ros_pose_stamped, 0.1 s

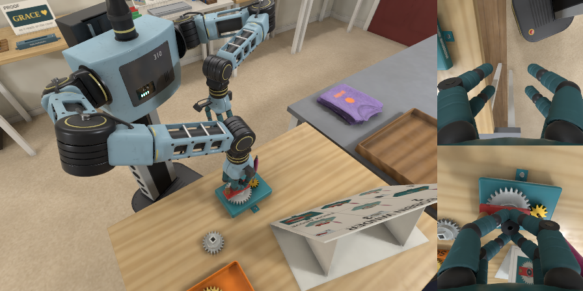R 495 -65 920, 3 6 -100, 26 96 7, 0, tips 19 -7 130, 19 5 130, -19 6 131, -19 -5 130. L 319 85 955, 0 0 -100, -92 39 0, 46, tips 19 31 131, 19 -31 131, -19 -31 131, -19 31 131. Base. Camera 677 -405 1531, -39 53 -75, 82 57 -3
right_pose: {position: {x: 0.4946, y: -0.0652, z: 0.9197}, orientation: {x: 0.133, y: 0.991, z: 0.032, w: 0.010}}
right_gripper: {position: 0.0000}
right_thumb: {thumb_x: 0.0188, thumb_y: -0.0066, thumb_z: 0.1305}
right_index: {index_x: 0.0186, index_y: 0.0050, index_z: 0.1304}
right_middle: {middle_x: -0.0186, middle_y: 0.0064, middle_z: 0.1313}
right_ring: {ring_x: -0.0186, ring_y: -0.0049, ring_z: 0.1302}
left_pose: {position: {x: 0.3186, y: 0.0851, z: 0.9548}, orientation: {x: 0.552, y: -0.834, z: 0.001, w: 0.001}}
left_gripper: {position: 0.0462}
left_thumb: {thumb_x: 0.0186, thumb_y: 0.0314, thumb_z: 0.1311}
left_index: {index_x: 0.0186, index_y: -0.0311, index_z: 0.1310}
left_middle: {middle_x: -0.0186, middle_y: -0.0309, middle_z: 0.1309}
left_ring: {ring_x: -0.0186, ring_y: 0.0310, ring_z: 0.1309}
base: {forward: 0.0000, left: 0.0000, turn_left: 0.000}

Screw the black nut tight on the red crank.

right_pose: {position: {x: 0.4949, y: -0.0651, z: 0.9222}, orientation: {x: -0.121, y: 0.992, z: 0.033, w: 0.020}}
right_gripper: {position: 0.0011}
right_thumb: {thumb_x: 0.0189, thumb_y: -0.0117, thumb_z: 0.1309}
right_index: {index_x: 0.0186, index_y: 0.0106, index_z: 0.1309}
right_middle: {middle_x: -0.0186, middle_y: 0.0104, middle_z: 0.1308}
right_ring: {ring_x: -0.0186, ring_y: -0.0105, ring_z: 0.1307}
left_pose: {position: {x: 0.3187, y: 0.0849, z: 0.9549}, orientation: {x: 0.552, y: -0.834, z: 0.001, w: 0.001}}
left_thumb: {thumb_x: 0.0186, thumb_y: 0.0322, thumb_z: 0.1311}
left_index: {index_x: 0.0186, index_y: -0.0317, index_z: 0.1310}
left_middle: {middle_x: -0.0186, middle_y: -0.0314, middle_z: 0.1309}
left_ring: {ring_x: -0.0186, ring_y: 0.0314, ring_z: 0.1310}
base: {forward: -0.0002, left: 0.0001, turn_left: 0.000}
